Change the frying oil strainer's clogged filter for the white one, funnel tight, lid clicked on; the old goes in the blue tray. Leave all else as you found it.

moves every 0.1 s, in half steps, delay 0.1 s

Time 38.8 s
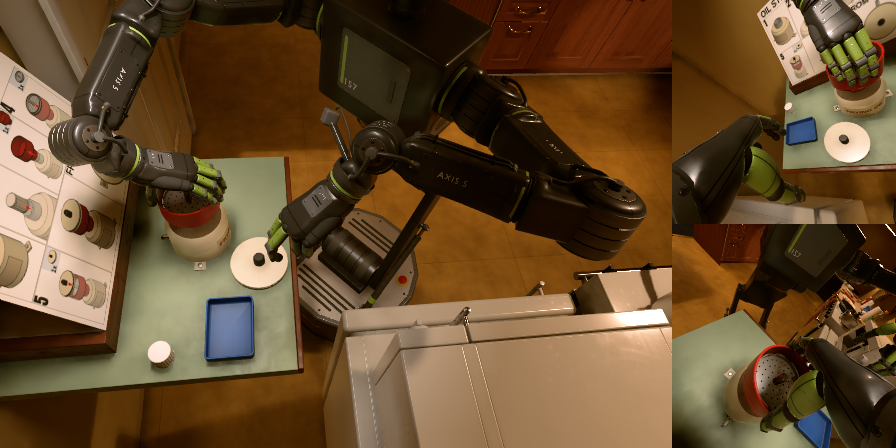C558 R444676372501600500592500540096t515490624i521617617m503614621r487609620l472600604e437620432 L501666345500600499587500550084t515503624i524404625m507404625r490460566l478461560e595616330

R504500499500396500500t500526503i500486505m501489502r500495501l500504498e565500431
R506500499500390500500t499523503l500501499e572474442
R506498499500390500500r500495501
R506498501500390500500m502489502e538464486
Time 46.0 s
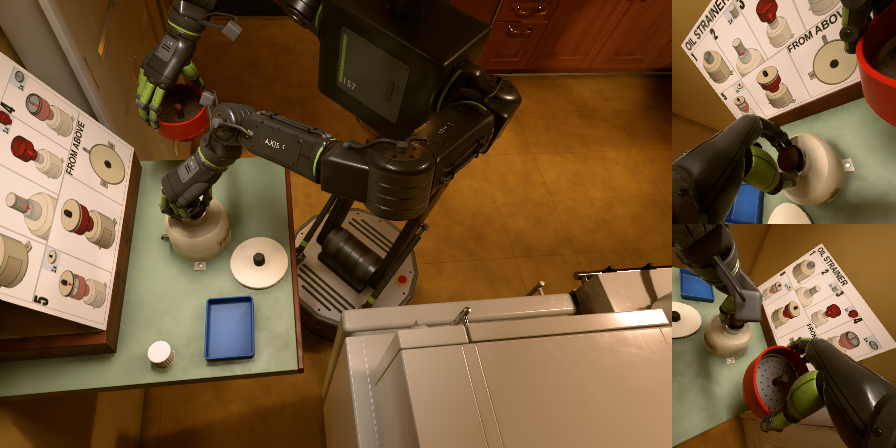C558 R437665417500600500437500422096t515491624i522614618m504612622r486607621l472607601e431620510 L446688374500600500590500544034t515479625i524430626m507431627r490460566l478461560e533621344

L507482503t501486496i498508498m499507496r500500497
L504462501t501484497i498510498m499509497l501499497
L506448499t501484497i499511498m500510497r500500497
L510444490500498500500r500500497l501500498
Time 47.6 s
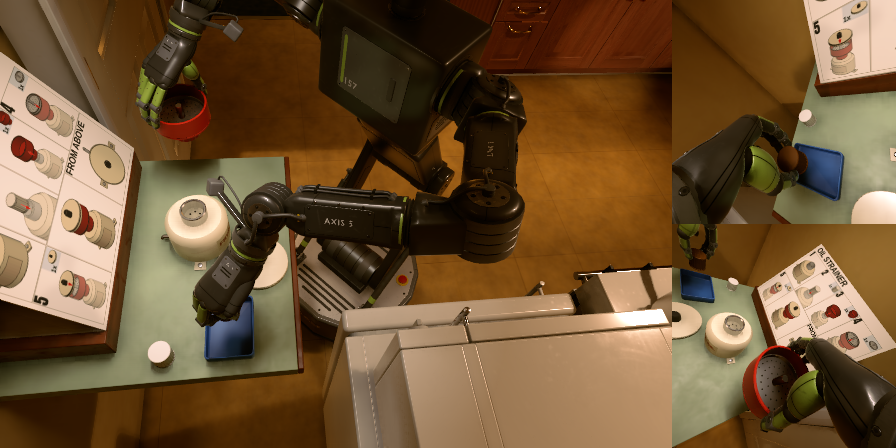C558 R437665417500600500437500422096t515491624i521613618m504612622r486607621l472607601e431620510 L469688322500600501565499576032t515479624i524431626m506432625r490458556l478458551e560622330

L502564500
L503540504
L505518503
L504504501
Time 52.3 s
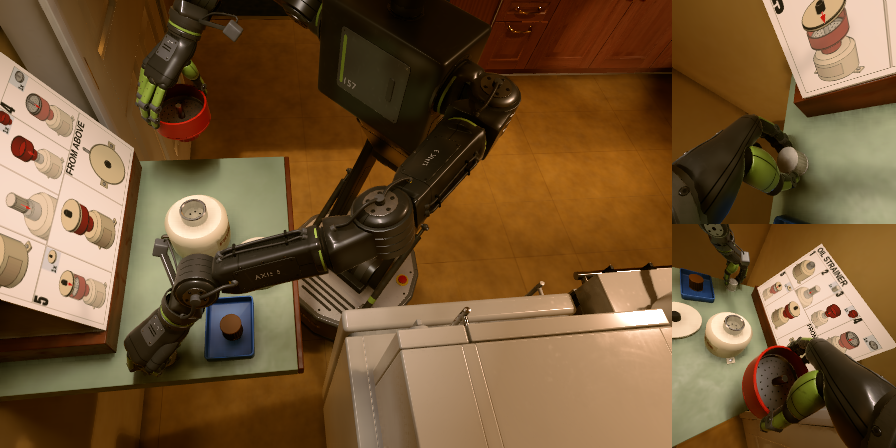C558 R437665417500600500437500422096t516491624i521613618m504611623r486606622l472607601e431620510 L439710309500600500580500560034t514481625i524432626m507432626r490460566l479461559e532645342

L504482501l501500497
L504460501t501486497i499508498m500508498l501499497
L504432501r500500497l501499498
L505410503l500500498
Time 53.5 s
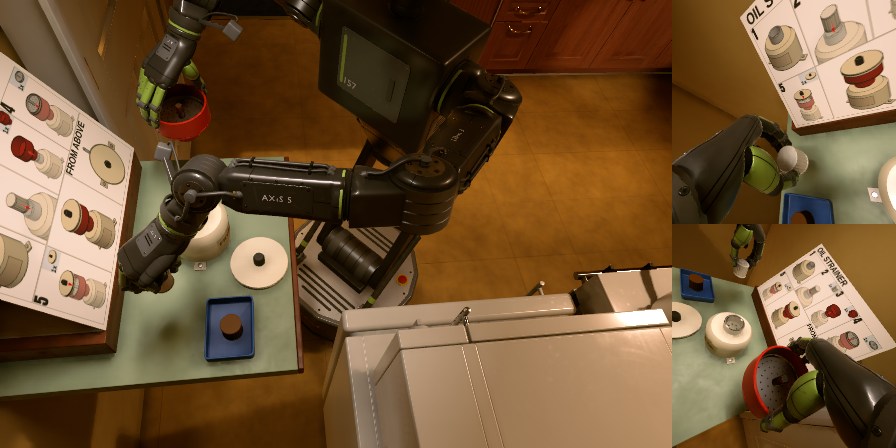C558 R437665417500600500437500422096t515491624i521613618m504612623r486606622l472607601e431620510 L442675333499600499584501554032t515479624i524431625m506432626r490459557l478459551e540621339

L515496611500508498500r500498499e489474517
L515496611500508500500i498510498m500510497e486474519
L515496609502510500500e484478520
L516496603502510500500
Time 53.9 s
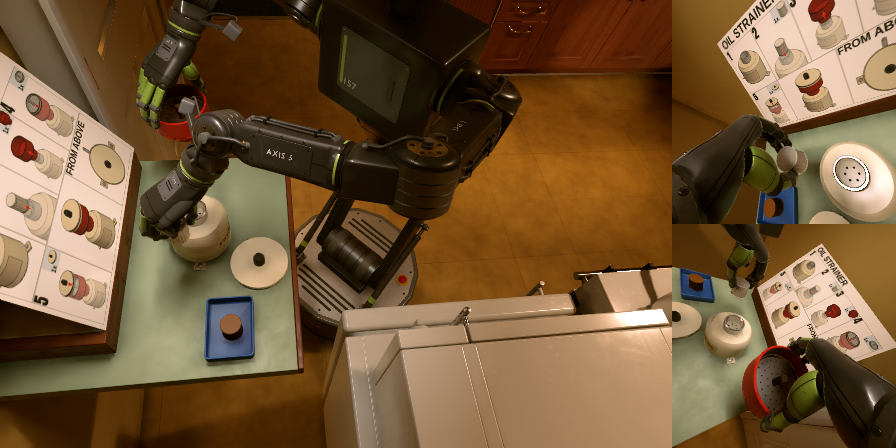C558 R437665417500600500437500422096t515491624i521613618m504612623r486606622l472607601e431620510 L445675360499600499588501548032t515479624i524431626m506433626r490457556l478458551e539615342

L513506583
L510516559500504500500
L507524531
L504526511
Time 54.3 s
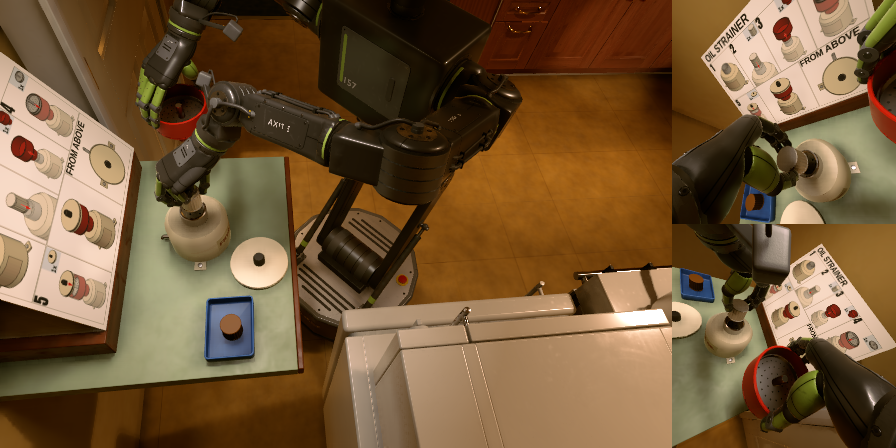C558 R437665417500600500437500422096t515491624i521613618m504612623r486606622l472607601e431620510 L447677373499600499590501544032t515479624i524432626m506433626r490457556l478458551e536614345

L502518502
hold
hold
L504498501
hold
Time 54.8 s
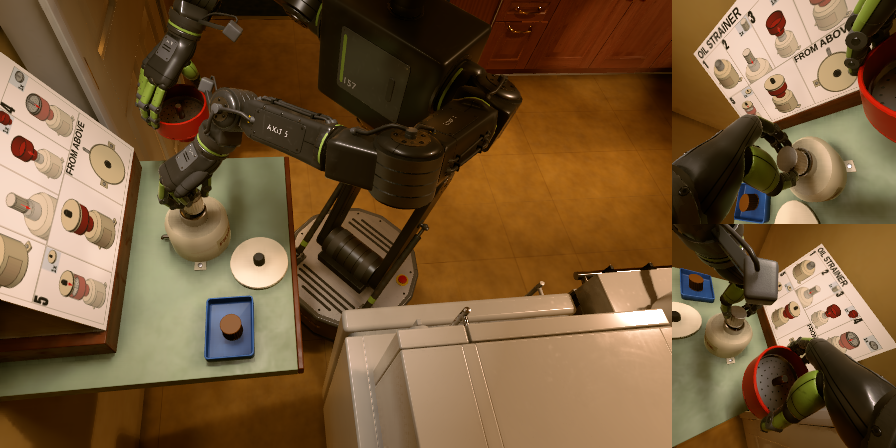C558 R437665417500600500437500422096t515491624i521613618m504612623r486606622l472607601e431620510 L447681374500600500590501544032t515479624i524432626m506433626r490457556l478458551e534616345

hold
hold
L500498498498500500500
L498500498496500501500
L500506500496502501500
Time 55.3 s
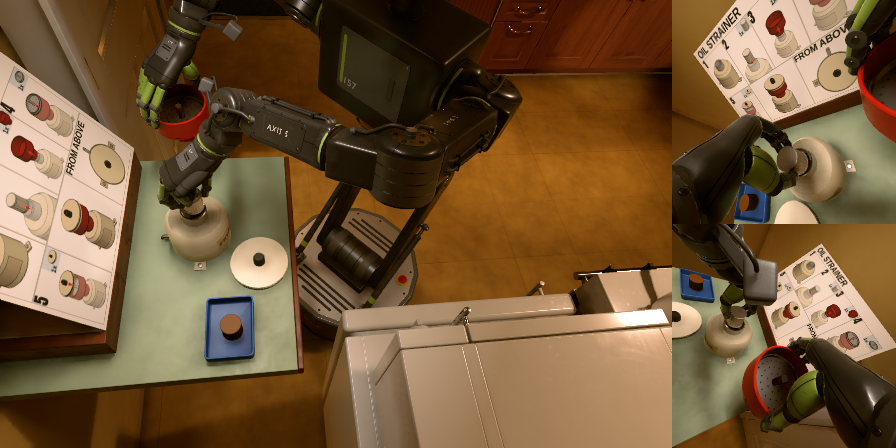C558 R437665417500600500437500422096t515491624i521613618m504612623r486606622l472607601e431620510 L447681374500600499590501544032t515479624i524432626m506433626r490457556l478458551e534616345

L502512502
L504516501
L504520499
L504520499e493506504
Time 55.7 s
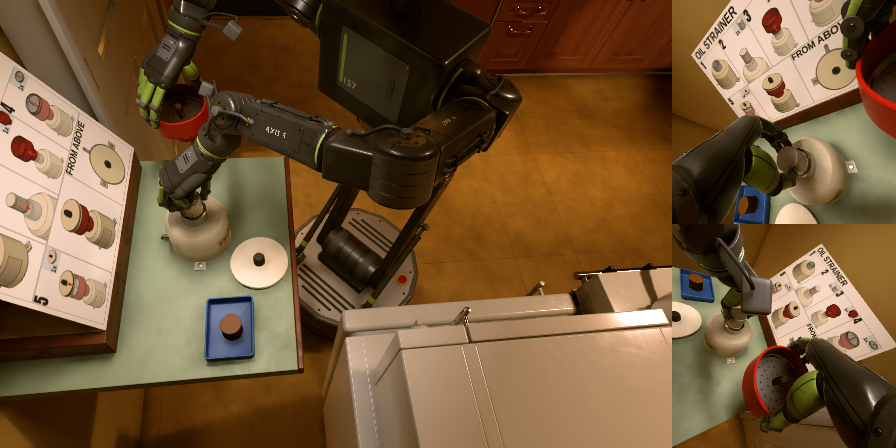C558 R437665417500600500437500422096t515491624i521613618m504612623r486606622l472607601e431620510 L446684374499600497590502544032t515479624i524432626m506433626r490457556l478458551e533618345

L502516502
L502512502
L504508499
L504504499
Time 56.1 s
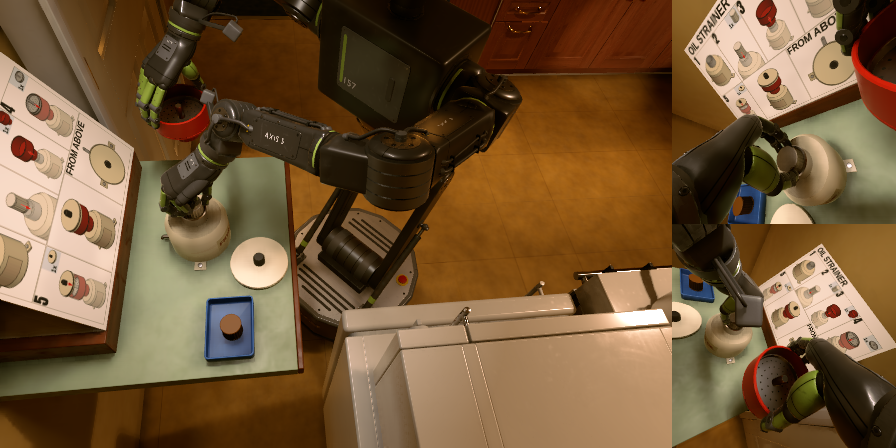C558 R437665417500600500437500422096t515491624i521613618m504612623r486606622l472607601e431620510 L446688374499600498590502544032t515479624i524432626m506433626r490457556l478458551e532619346

hold
hold
L504498501500498500500t500486497i499507498m500507497
Lt500495499i500502499m500502499
L504498501500498500500t500501500i500499500m500499500
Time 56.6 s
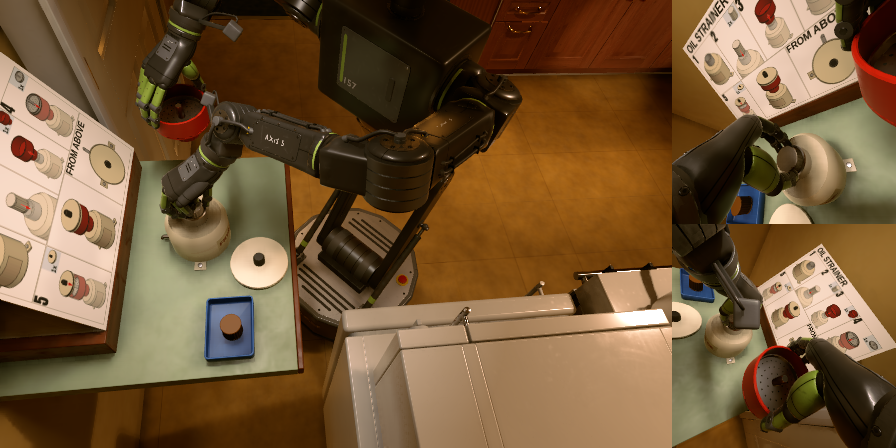C558 R437665417500600500437500422096t515491624i521613618m504612623r486606622l472607601e431620510 L446688374499600498590502544032t515479624i524432626m506433626r490457556l478458551e532619346

L504494499t500503500i500497500m500497500
L504478501t500505500i500495500m500495500
L506458499500502500500t501516499i500482499m500481499r500502504l500500503
L521438492t501513500i500484500r500501504l500501503
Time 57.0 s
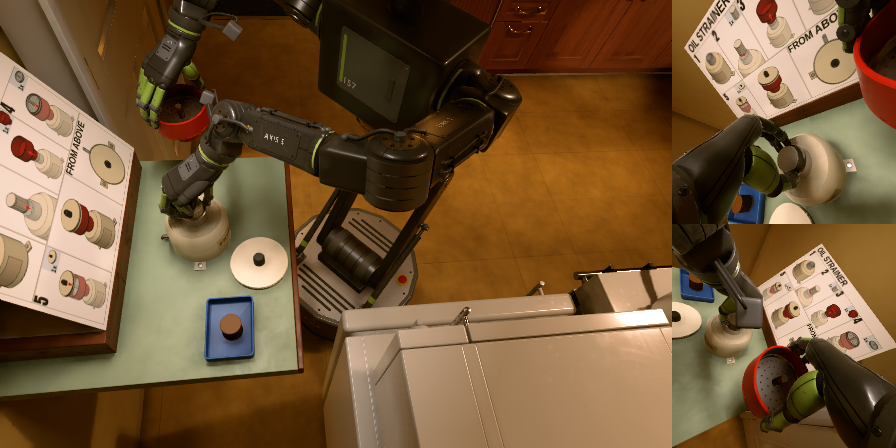C558 R437665417500600500437500422096t515491624i521613618m504612623r486606622l472607601e431620510 L446687374499600498589502545039t514482624i524428626m506429626r490457556l478458551e532618346

R504496497 L543432479500500500500t500508500i500489500m500488500r500502507l501502506
R507496484500496502500 L574444462500498500500t500501500i500498500m500498500l500501503e573466466
R511496467498490502500 L601464448502496500500t500499500r500500504l500500503e597474455
R517496443498480502500 L614476439r500500502l500500502e613484454
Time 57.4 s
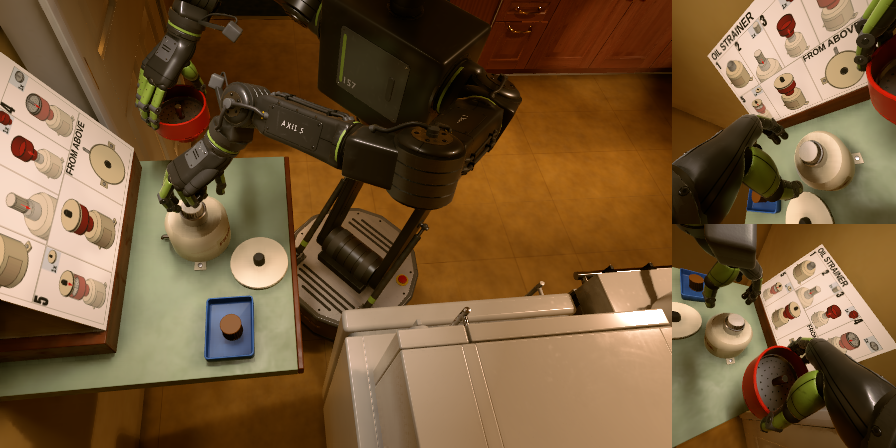C558 R437665415500600500439500421096t515491624i521613618m504612623r486606622l472607601e430618507 L457674368499600497589502545066t515494624i524413625m506413626r490460563l478460556e549610338

R519496425500472502500 L617480436502496500500r500500502e620494458
R522496412500468502500 L616480439e624500468
R523498405498468502500 L614478441502498498500r500500502l500500501
R523498403496466503500e496472413 L607480447504498497500
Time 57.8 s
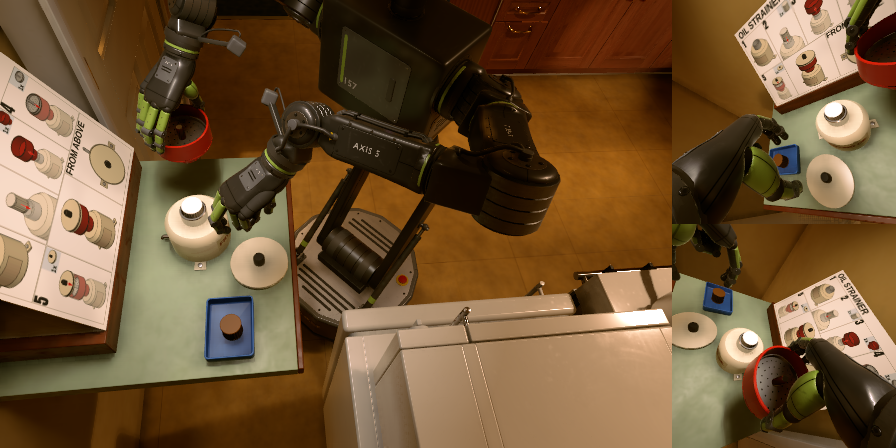C558 R441665398498600500456499410096t515491624i521613618m504612623r486606622l472607601e428610490 L482669354499600499588502547065t515493624i524414625m506414625r490459565l478460558e576610331

R523496405496466503500 L594484454502496498500
R521496416496470503500 L570488465l501501501
R516500431498476500500 L546492478
R509504457498484500500 L521494492
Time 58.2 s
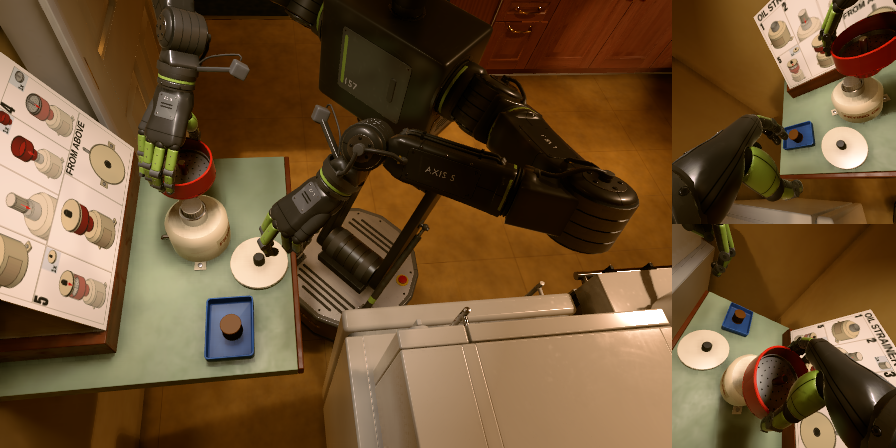C558 R445665378496600499478498402096t515491624i521613618m504612623r486606622l472607601e428607474 L499666345499600500587501549065t515493624i524414625m506414625r490459566l479461559e594614330

R504510481498492500500 L506496501
R501506496498496500500
hold
R501496504t500520503i498489504m501490501r501497501 L500498502502500500500
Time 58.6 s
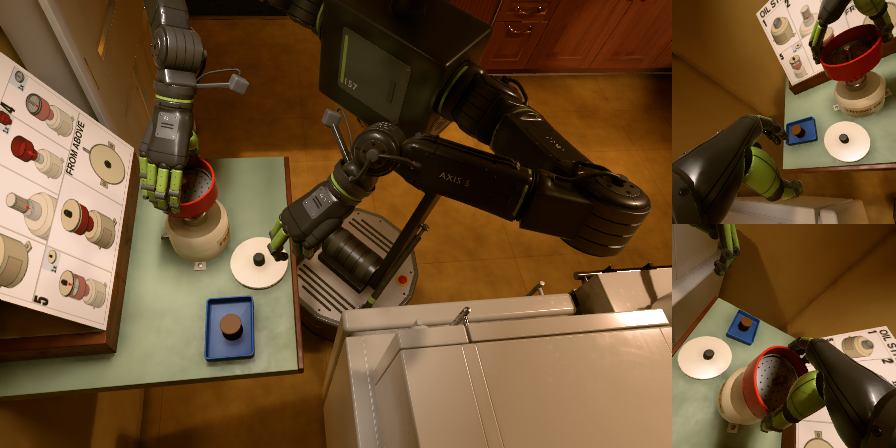C558 R446667374496600498484498401096t515491624i521613618m504612623r486606622l472607601e428608471 L501666344500600500587500549065t515493624i524414625m506414625r490459566l479461560e595614330

hold
hold
hold
hold
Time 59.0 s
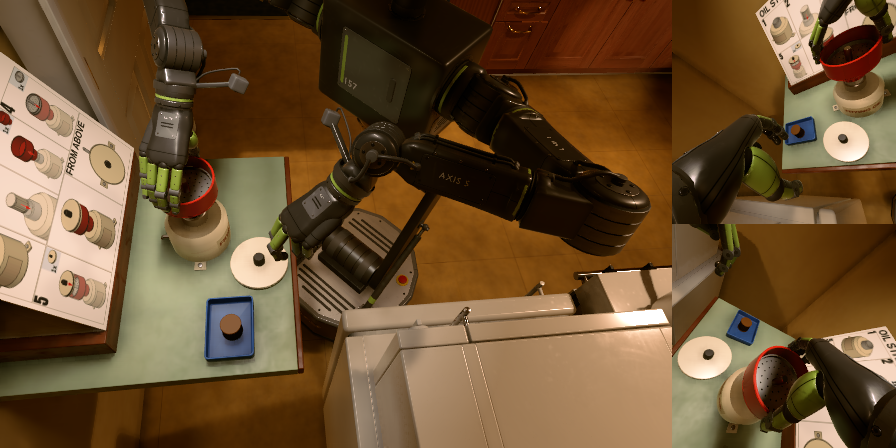C558 R446667374496600498484497401096t516491624i521613619m504611623r486606622l472607601e427608471 L501666344500600501587500549065t515493624i524414625m506414625r490459566l479461560e595614330

R501496504 L501496504
R499496504 L499496504
hold
hold
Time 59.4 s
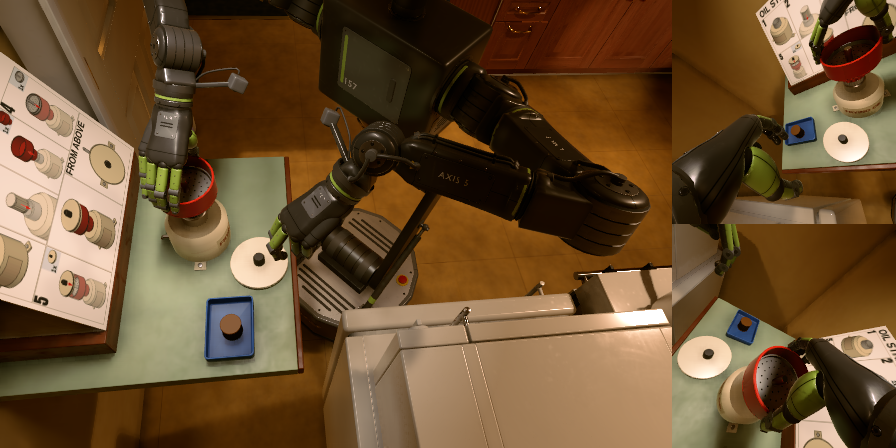C558 R446667374496600498484497401096t516491624i521613619m504611623r486606622l472607601e427608471 L500666344500600501587500549065t515493624i524414625m506414625r490459566l479461560e595614330

hold
R503506514490500502500
R505516525480500502500
R505520525480500502500
R504516518486500503500e494516522 L501498504
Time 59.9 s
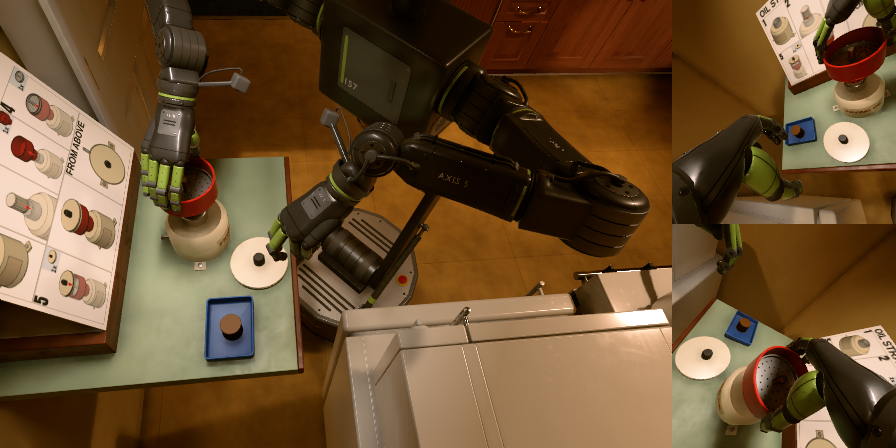C558 R446670377495599489484488402096t516491624i521613619m504611623r486606622l472607601e426612478 L500666344500600501587500549065t515493624i524414625m506414625r490459566l479461560e595614330

R502512508e497508507
R502508502498500500500e498504500
R504506497
R501502494
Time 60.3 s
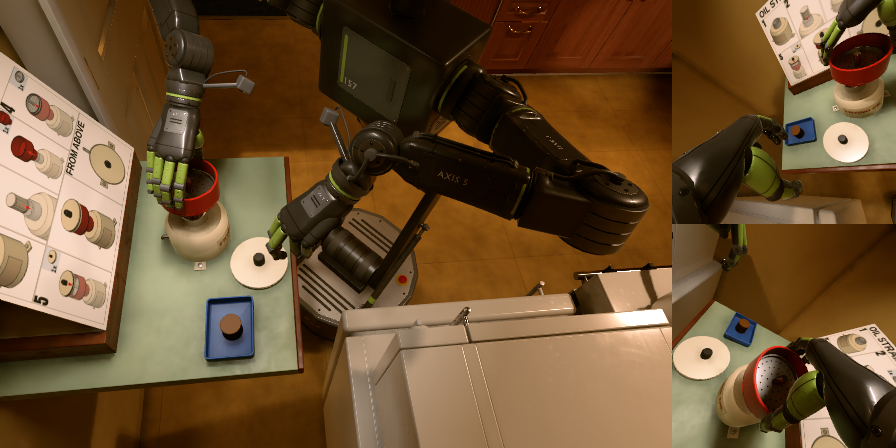C558 R446673378494599485484484403096t516491624i521613619m504611623r486606622l472607601e425613478 L500666344500600501587500549065t515493624i524414625m506414625r490459566l479461560e595614330

R500500492502500500500
R500500492504500499500t498521503i499490503
R500500492510500498500
R500498492514500499500
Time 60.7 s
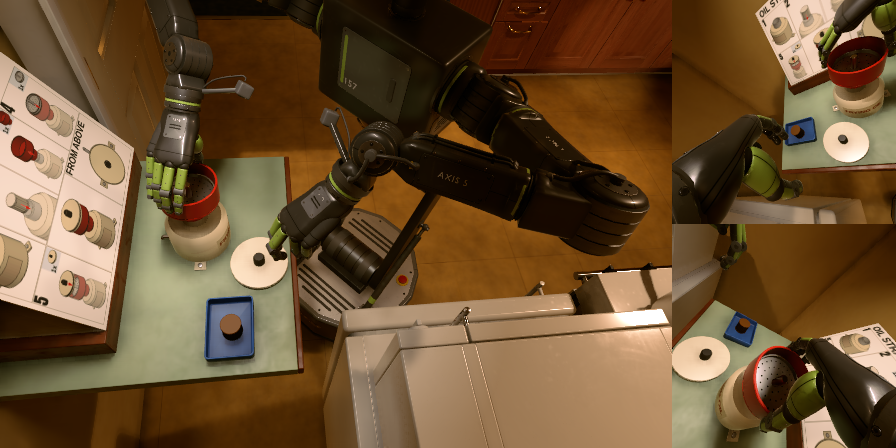C558 R446674376495599487484486402096t516491623i521613619m504611623r486606622l472607601e425612475 L500666344500600501587500549065t515493624i524414625m506414625r490459566l479461560e595614330

R501500494512500499500
R501502496510500498500
R502506500506500499500
R501508504
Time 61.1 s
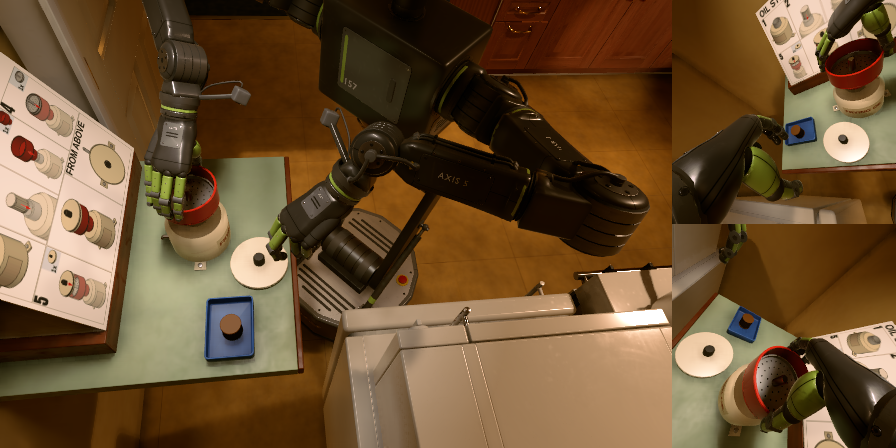C558 R446675374496600496484495401096t515491623i522613619m504611623r486606622l472607601e426611471 L500666344500600501587500549065t515493624i524414625m506414625r490459566l479461560e595614330

R501506506
hold
hold
hold
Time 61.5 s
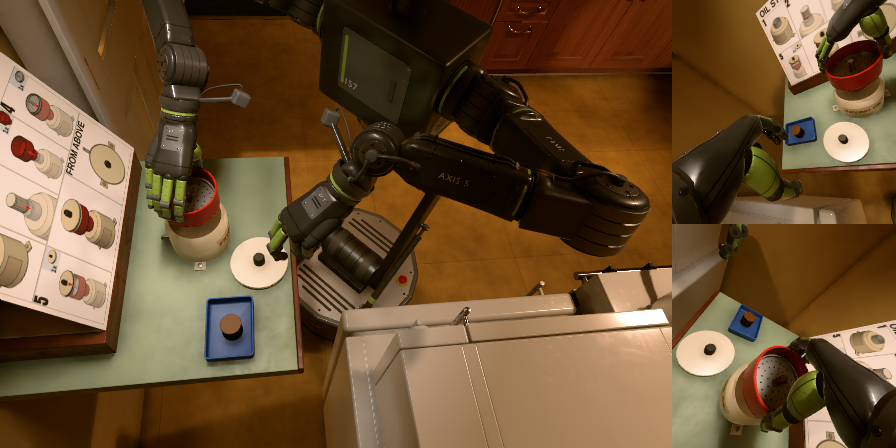C558 R446676374496600497484496401096t515491624i522613619m504612623r486606622l472607601e426611470 L501666344500600501587500549065t515493624i524414625m506414625r490459566l479461560e595614330

R501502504500510500500
R501502504500522500500
R503502504500536500500e510484478
R503502504500552500500
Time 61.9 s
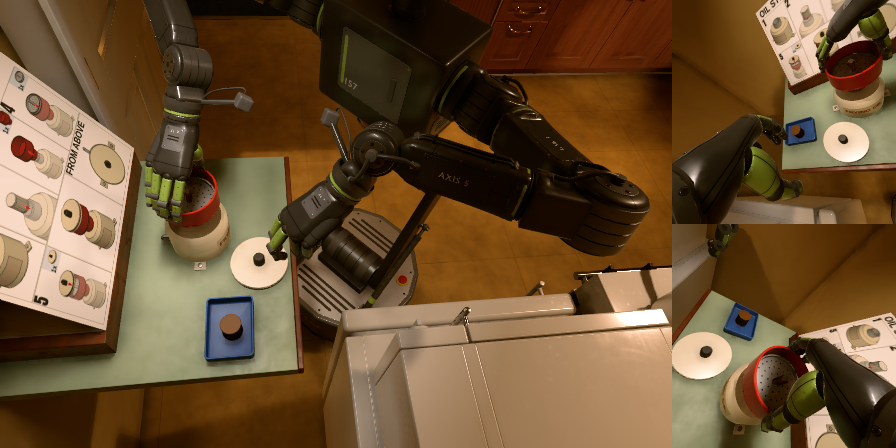C558 R446676374496600497470496405096t515491624i522613619m505612622r487607622l472607601e427609468 L501666344500600501587500549065t515493624i524414625m506414625r490459566l479461560e595614330

R502502502500572502500
R502502502500590502500e534470419
R502502500500604502500
R502502498500616502500t500520503m500489502r500496501e558478388
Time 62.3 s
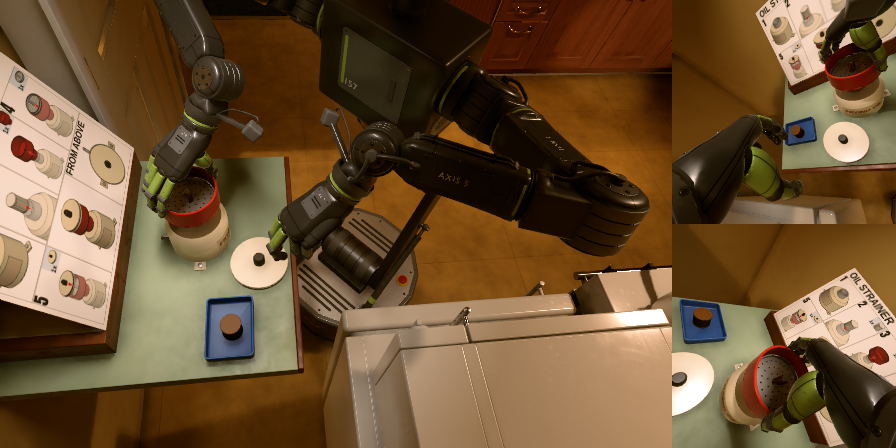C558 R447676374495600500420496441096t515491624i522613619m505612622r487607622l472607601e434603452 L501666344500600501587500549065t515493624i524414625m506414625r490459566l479461560e595614330

R500502498500620502500
R498502498500622502500
R496502501500620502500
R496502501502618502500e547532421
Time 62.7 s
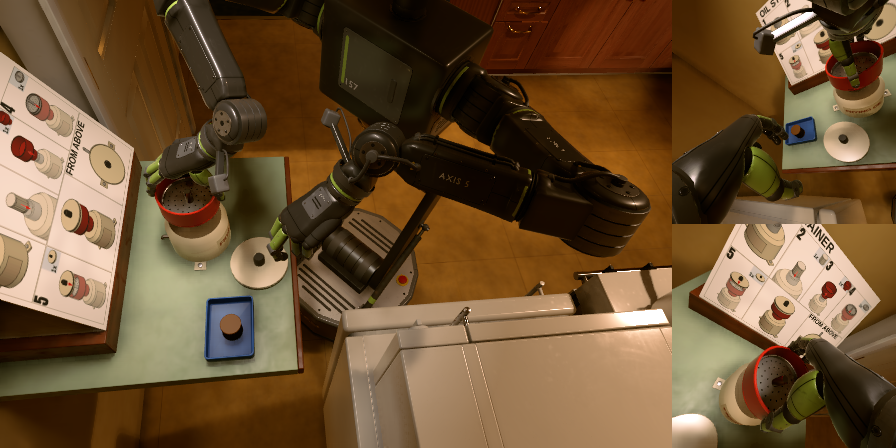C558 R447676372497600503403497525096t515491623i522613619m504611623r486606622l472607601e445604431 L501666344500600501587500549065t515493624i524414625m506414625r490459566l479461560e595614330

R494502501502618502500
R494502501502620502500
R495504503502620502500t501521503i498491503e522552450
R493504506502620502500e530534457
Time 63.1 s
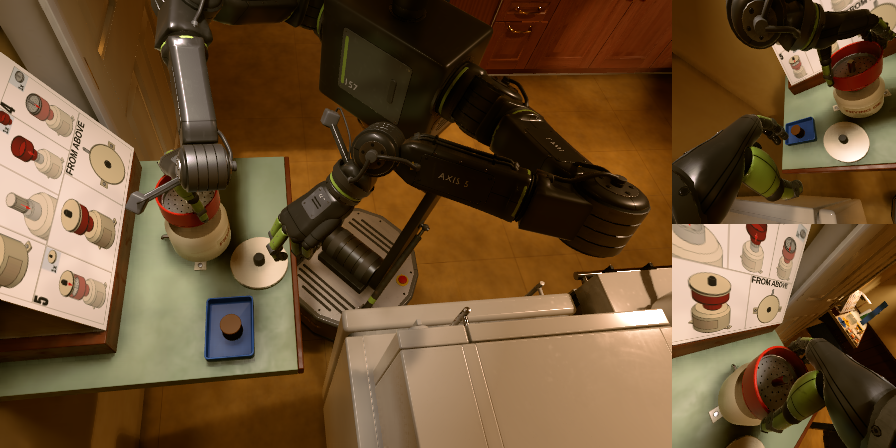C558 R446676372502600505448497586096t515491623i522613619m504611623r486606622l472607601e451611422 L501666344500600501587500549065t515493624i524414625m506414625r490459566l479461560e595614330

R493504508503620504500e533520462
R495504507503620504500e520520477
R495504507502620502500
R494504509502618500500e434540536
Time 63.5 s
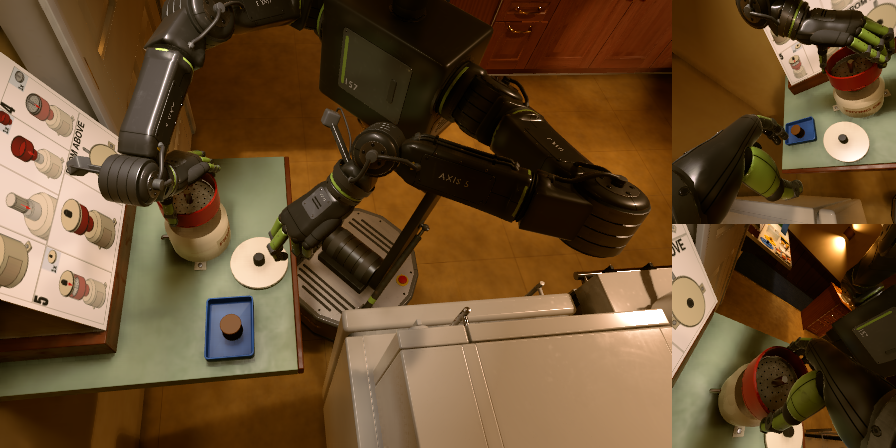C558 R445676372504600501544497590096t516490623i522612619m504611623r486605622l472607601e454616417 L501666344500600501587500549065t515493624i524414625m506414625r490459566l479461560e595614330

R494504511502620500500e404540569
R494504511502620500500e407522591
R496504511502622500500
R500504510500618500500
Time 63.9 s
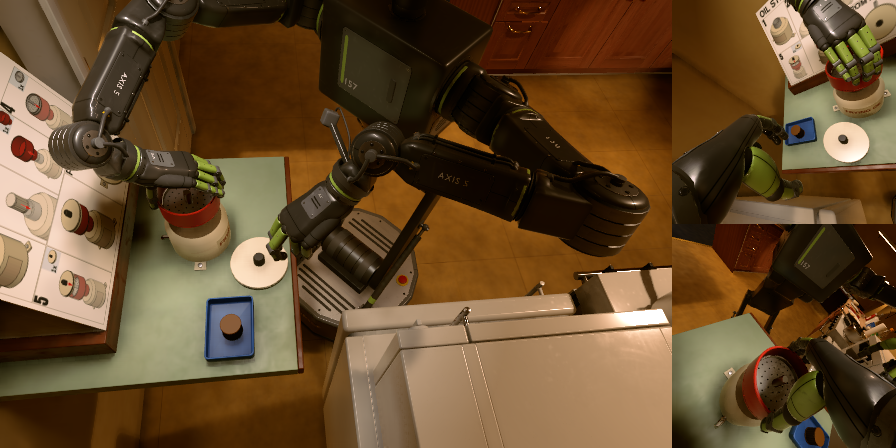C558 R444676373504600498597497523096t515491623i522613619m504611623r486606622l472607601e435618435 L501666344500600501587500549065t515493624i524414625m506414625r490459566l479461560e595614330

R500502510500598500500
R500502508500576498500
R499502506500552498500e479500554
R499502506500532500500
